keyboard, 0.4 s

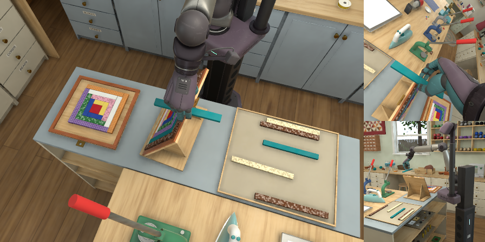R 21 655 371, 4 99 15, -25 15 -96, 17, tips 15 28 125, 24 60 126, 6 59 126, -10 42 59, -22 41 54. Base. Camera 1894, 1 89 45, 100 -1 0

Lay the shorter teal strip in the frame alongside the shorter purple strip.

> a109 f28 w20 i2 l1 x15
